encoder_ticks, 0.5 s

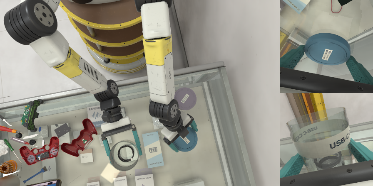R joints 11 54 20 104 1 -55 154, 850 -74 66, 98 10 -18, 11 -99 0, 101. L joints -17 53 -18 76 -34 31 68, 832 170 19, 46 32 -83, -56 83 0, 104. Camera 767 5 974, -16 2 -99, 19 98 -1
2169,2662,2279,3228,2054,1425,3799,101,1855,2649,1846,2914,1657,2401,2818,104

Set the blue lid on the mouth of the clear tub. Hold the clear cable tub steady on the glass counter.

2169,2662,2279,3228,2054,1425,3799,80,1844,2584,1873,2875,1683,2505,2763,80
